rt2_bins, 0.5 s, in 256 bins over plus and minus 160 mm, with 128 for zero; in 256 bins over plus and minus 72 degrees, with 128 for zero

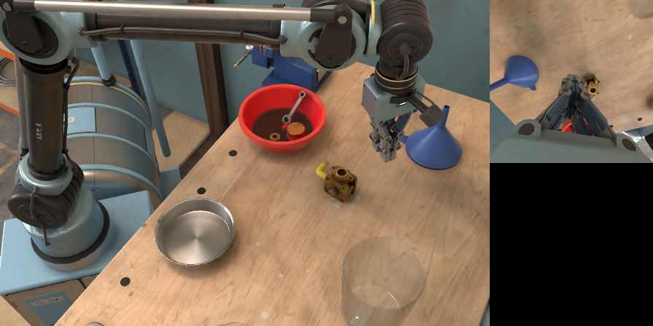R 498 686 1016, -1 4 -100, 13 -99 -4, 0. Camera 1053 352 1701, -65 9 -76, 22 97 -7

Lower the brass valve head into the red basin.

0 119 105 125 127 127 146 170
